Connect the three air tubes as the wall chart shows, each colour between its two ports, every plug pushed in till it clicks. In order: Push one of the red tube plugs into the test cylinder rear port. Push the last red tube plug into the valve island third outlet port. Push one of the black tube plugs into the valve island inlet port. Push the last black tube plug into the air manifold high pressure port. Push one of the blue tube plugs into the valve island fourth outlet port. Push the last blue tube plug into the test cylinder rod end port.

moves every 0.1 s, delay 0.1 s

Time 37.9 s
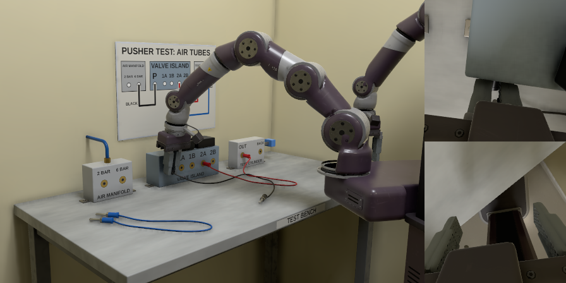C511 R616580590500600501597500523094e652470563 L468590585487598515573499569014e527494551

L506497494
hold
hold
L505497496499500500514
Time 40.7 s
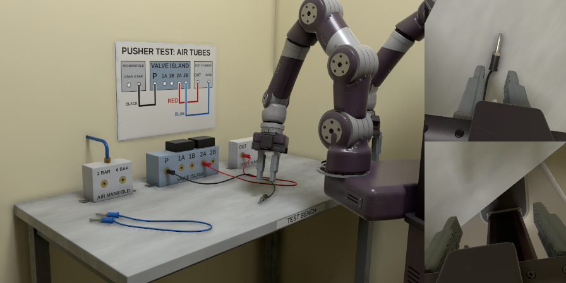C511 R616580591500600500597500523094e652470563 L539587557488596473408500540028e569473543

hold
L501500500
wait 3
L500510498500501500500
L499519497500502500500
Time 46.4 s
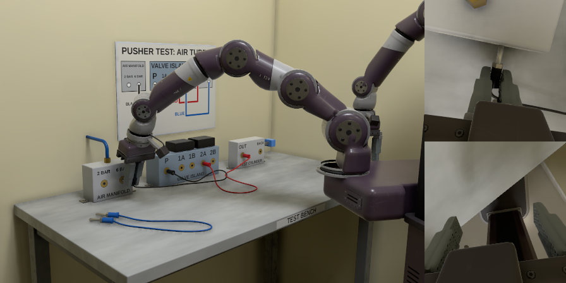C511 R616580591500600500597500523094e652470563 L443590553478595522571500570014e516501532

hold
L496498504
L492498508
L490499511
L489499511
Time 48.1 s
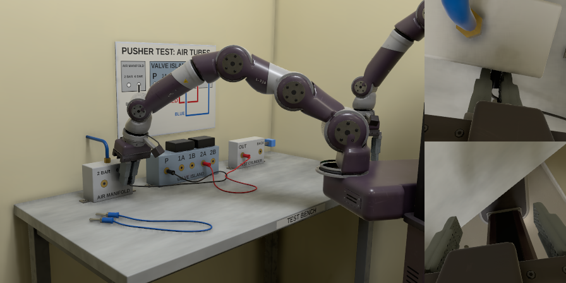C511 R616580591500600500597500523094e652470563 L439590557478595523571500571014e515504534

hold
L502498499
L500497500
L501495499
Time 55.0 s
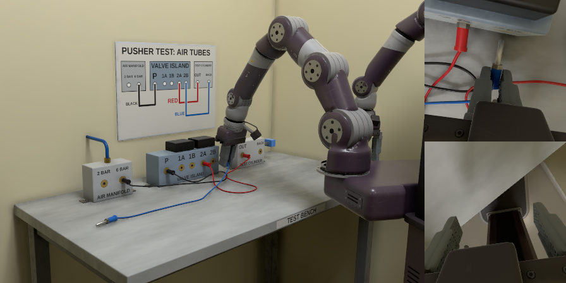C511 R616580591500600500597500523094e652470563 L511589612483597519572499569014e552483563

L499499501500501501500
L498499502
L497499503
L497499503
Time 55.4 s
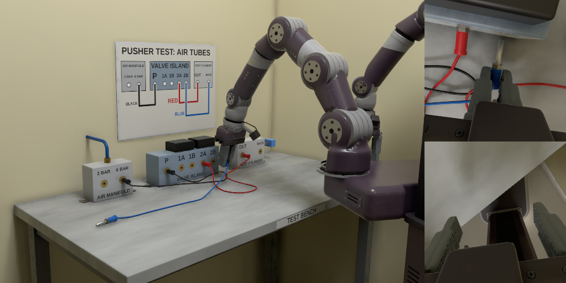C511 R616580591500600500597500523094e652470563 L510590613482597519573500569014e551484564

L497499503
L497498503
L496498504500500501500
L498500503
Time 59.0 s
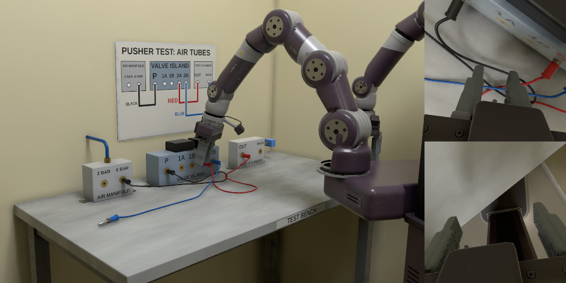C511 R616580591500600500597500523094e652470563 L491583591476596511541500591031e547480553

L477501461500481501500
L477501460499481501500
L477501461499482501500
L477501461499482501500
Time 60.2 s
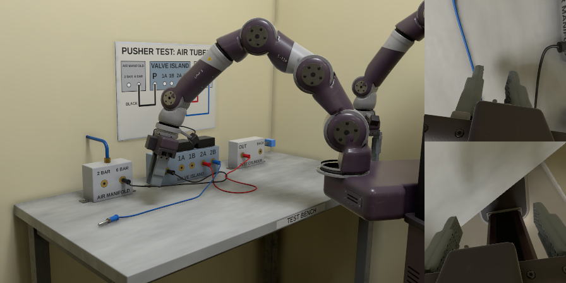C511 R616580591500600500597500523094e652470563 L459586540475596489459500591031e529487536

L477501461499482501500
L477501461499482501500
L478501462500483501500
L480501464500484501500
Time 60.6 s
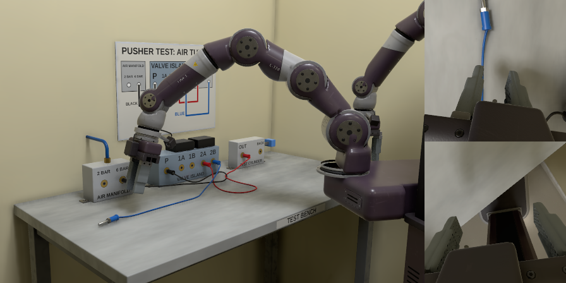C511 R616580591500600500597500523094e652470563 L449587523479596482436501577031e522494530

L484501471499487502500
L489501479499490501500
L494499488
hold
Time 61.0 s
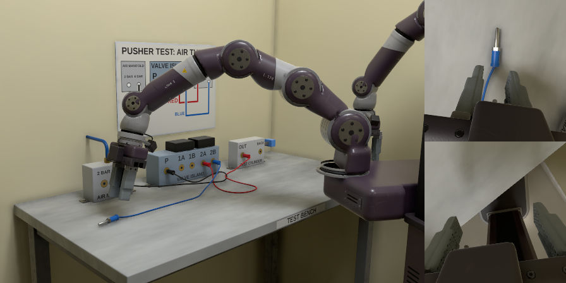C511 R616580591500600501597500523094e652470563 L442588512482596478424500565031e516501525

L501499500499500501500
hold
L501499500
L501500499
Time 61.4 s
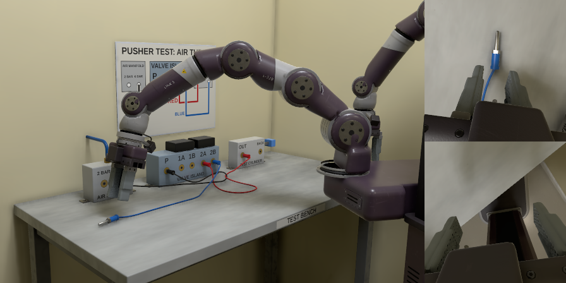C511 R616580591500600500597500523094e652470563 L442588512481596478424500565031e516501524

L500509498500501500500
L498518497500502500500
L497520497500503501500
L498518497
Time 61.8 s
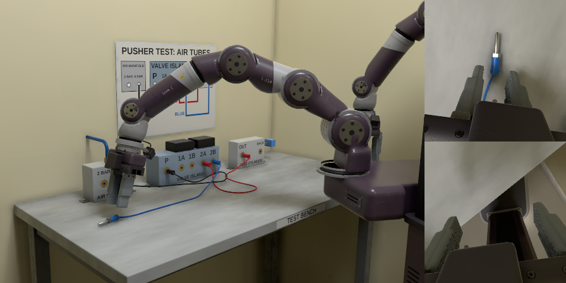C511 R616580591500600500597500523094e652470563 L441593511481596478425501566031e514504524

L499513497
L499508497
L499506498
L500506498
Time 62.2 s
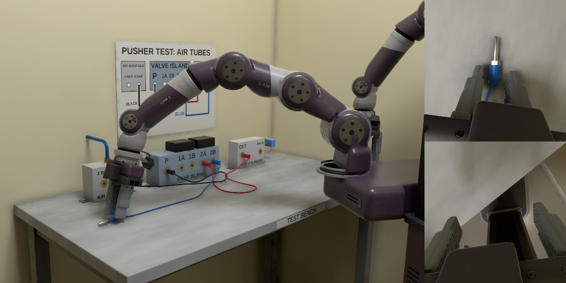C511 R616580591500600501597500523094e652470563 L440599510480596478426500567031e513508523

hold
hold
L501499500
hold
L501499500500500500469
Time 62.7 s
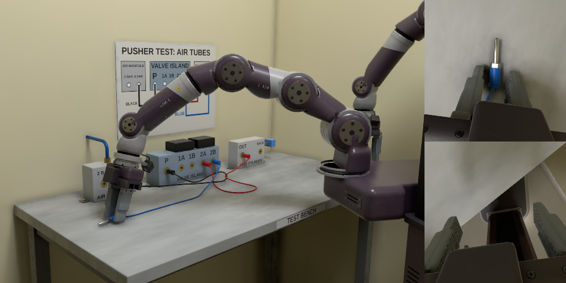C511 R616580591500600501597500523094e652470563 L440600510480596478426500567031e512509523

hold
hold
hold
L501497500
L503485502
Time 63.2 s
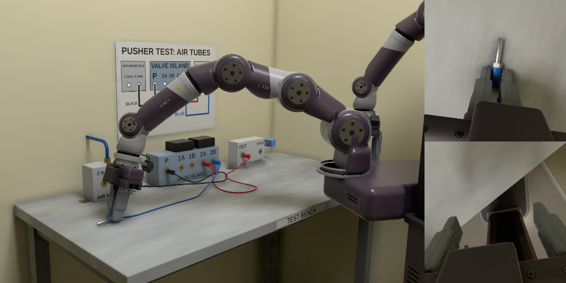C511 R616580591500600501597500523094e652470563 L440600510480596478426500567014e512509523

L508473507500502500500
L518472519500506500500
L527478530500509500500
L532486537500512499500
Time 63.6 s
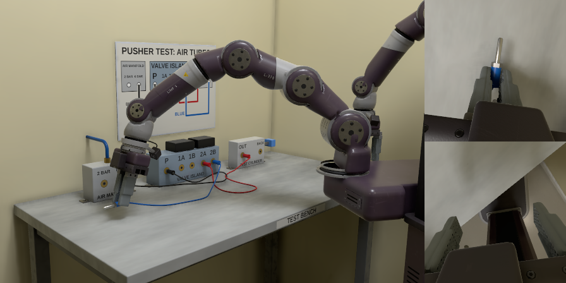C511 R616580591500600501597500523094e652470563 L445591515478595479430499571014e517501525

L534492540500513499500
L535494541500513499500
L535494540501513499500
L536494540501514499500
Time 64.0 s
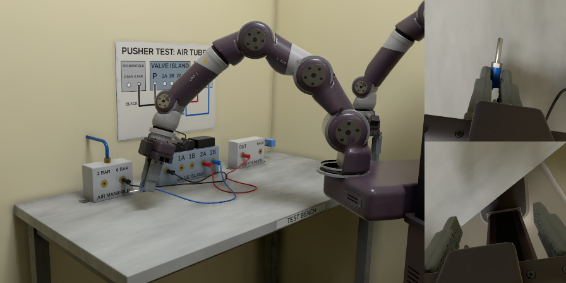C511 R616580591500600500597500523094e652470563 L459587532474595483445500583014e527490532

L536494540500514499500
L535494541500514499500
L535495541501514500500
L536495541501514500500
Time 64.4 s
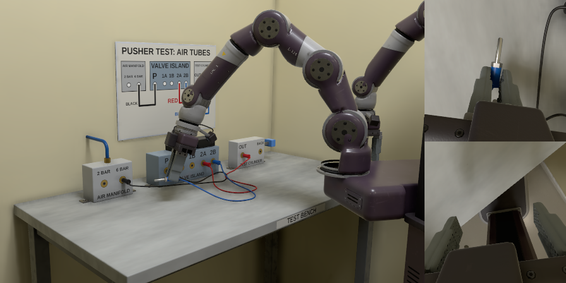C511 R616580591500600500597500523094e652470563 L474585550471595488463500593014e538482539

L535495541500514499500
L535496541500514499500
L535498541501513499500
L535498541501514499500
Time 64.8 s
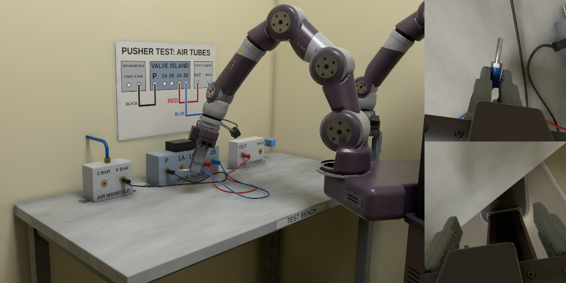C511 R616580591500600500597500523094e652470563 L489583567469595494483501599014e548478544

L535499542501514499500
L535500542501514500500
L535500542501514500500
L535500542501514499500
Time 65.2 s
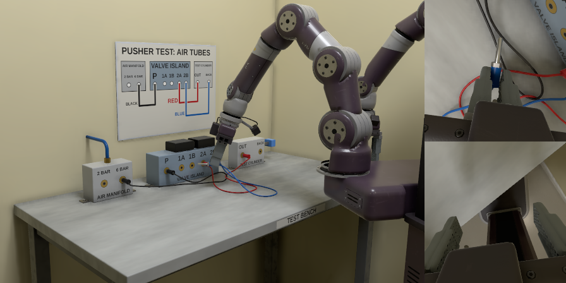C511 R616580591500600501597500523094e652470563 L503583585468595501503500600014e555477550

L535500543500514499500
L535500542500514500500
L536500542501514500500
L535500543501514499500
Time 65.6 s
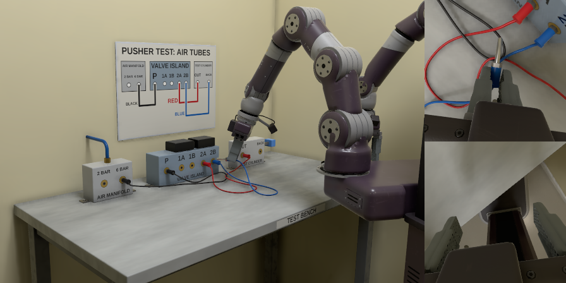C511 R616580591500600501597500523094e652470563 L518583603469595506524501597014e561478557

L535500543501514499500
L535500542501514500500
L536500542501514500500
L536500542501514499500
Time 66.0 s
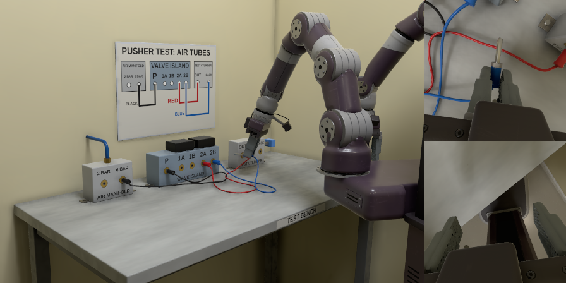C511 R616580591500600501597500523094e652470563 L531583619471595512541501591014e567480565

L536500542501514499500
L536500542501515500500
L535500541501514500500
L533502541501514500500
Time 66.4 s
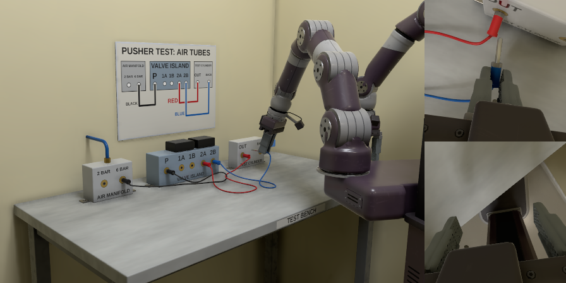C511 R616580591500600501597500523094e652470563 L548584640474595518561501579014e572485574

L529504540501513500500
L515511530501508499500
L501516519
L496511509501501500500
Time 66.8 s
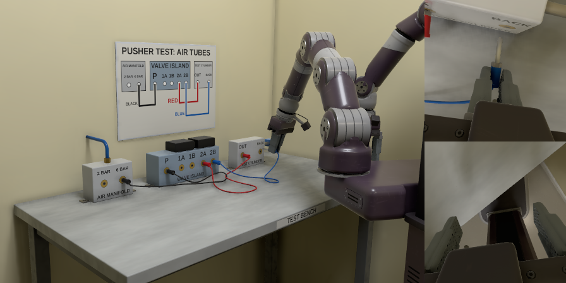C511 R616580591500600501597500523094e652470563 L557586653477595522571501570014e576492583

hold
hold
hold
L501499500500501500500
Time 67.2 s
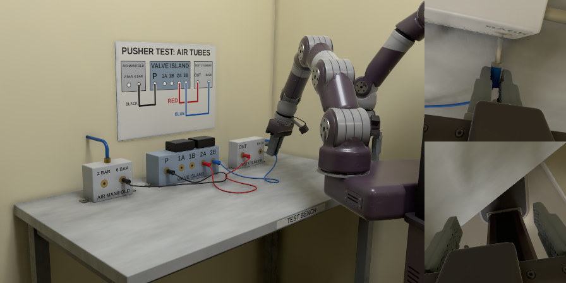C511 R616580591500600500597500523094e652470563 L555589656478595523572500569014e576495585

L501500500500503500500
L500500500500504499500
L498500501
L497499503
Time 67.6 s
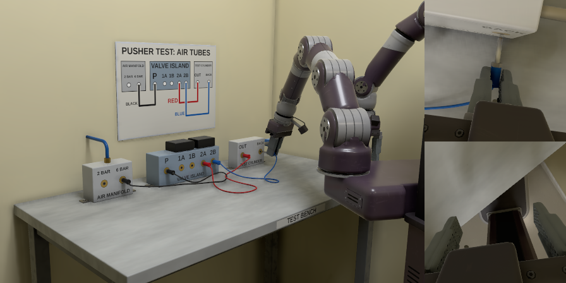C511 R616580591500600500597500523094e652470563 L555590656479595523575500566014e575495585

L497499504
L496499503
L497499503
hold
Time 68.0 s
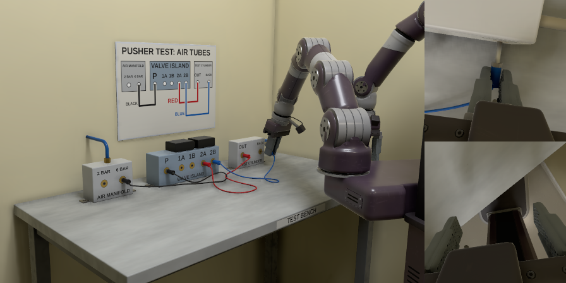C511 R616580591500600500597500523094e652470563 L554590658480595523575500567014e574496586

L500499500
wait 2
L496499504
L492499509
L490499511
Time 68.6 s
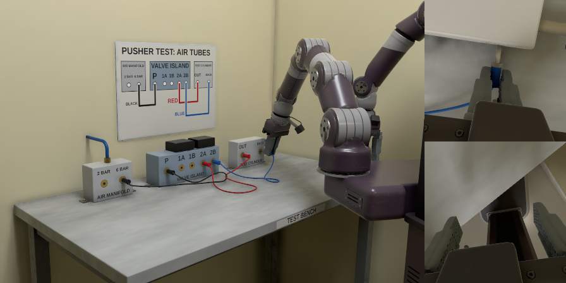C511 R616580591500600500597500523094e652470563 L553590658479595523575500567014e573497587

L489499512
L488499512502501501500
L489499512
hold
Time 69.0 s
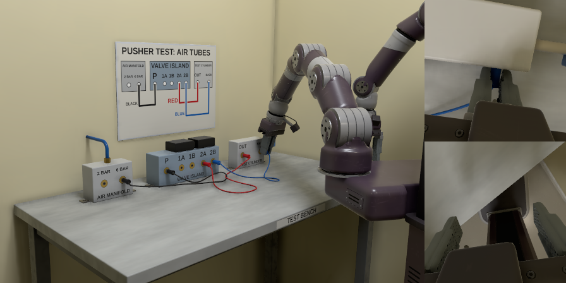C511 R616580591500600501597500523094e652470563 L549590662480595522575500566014e571501589

L494499508
L498499503
L503499499
L503499498
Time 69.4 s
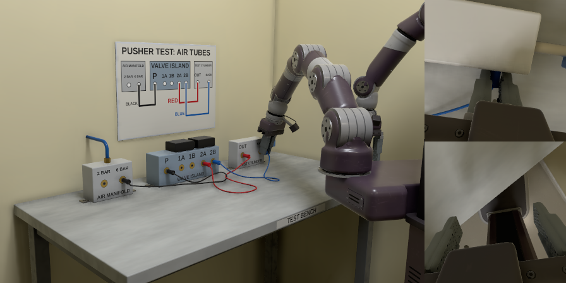C511 R616580590500600501597500523094e652470563 L549590662480595522575500566014e571501589

L503498497
hold
hold
L502498499500500500514
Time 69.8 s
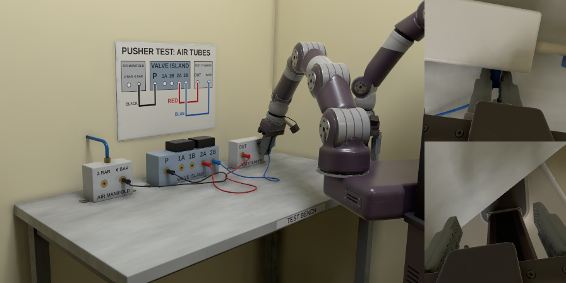C511 R616580591500600500597500523094e652470563 L549590662479595524575500566014e572499588

hold
L502497499
L501494498
L505485494
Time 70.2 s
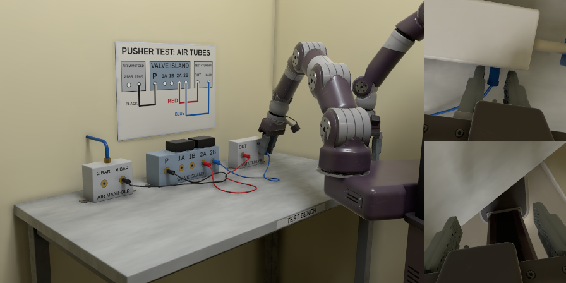C511 R616580591500600501597500523094e652470563 L550589662479595524575500566028e572499588

L510475489
L517466482
L523461476
L526461473
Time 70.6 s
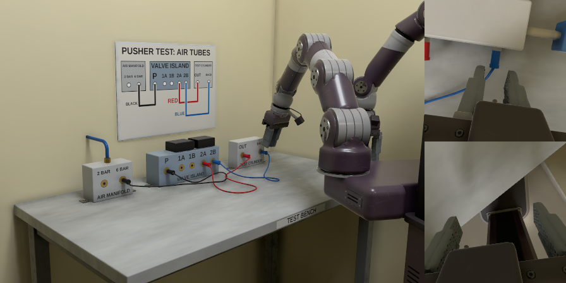C511 R616580591500600500597500523094e652470563 L554580658479595524575500566028e575491583

L525464473
L520471478
L515479484
L508489492
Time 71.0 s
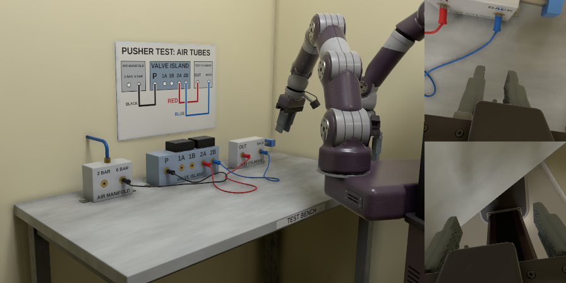C511 R616580591500600500597500523094e652470563 L564565647479595525575499566028e580480570

L503496497
hold
hold
hold
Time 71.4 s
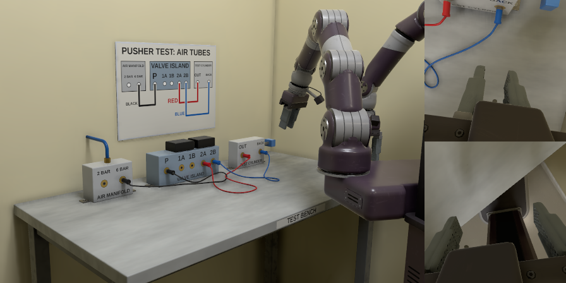C511 R616580591500600500597500523094e652470563 L566562646479595524575500566028e581478568

hold
hold
hold
hold
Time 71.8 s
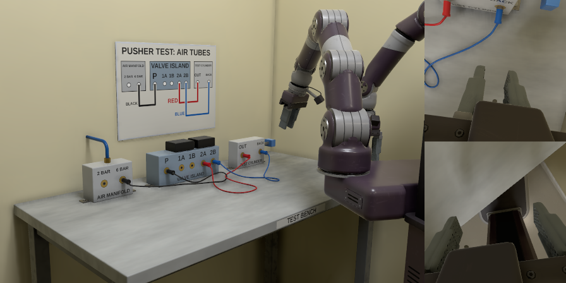C511 R616580591500600500597500523094e652470563 L566562645479595524575500566028e581478568

hold
hold
hold
hold
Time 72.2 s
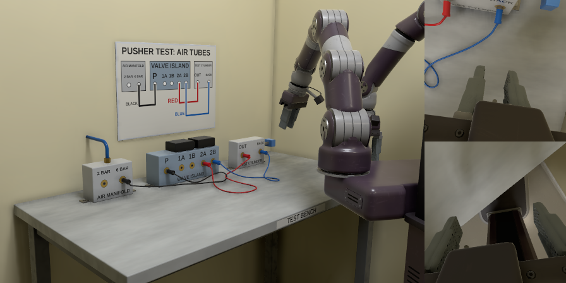C511 R616580591500600500597500523094e652470563 L566562645479595524575500566028e581478568

done
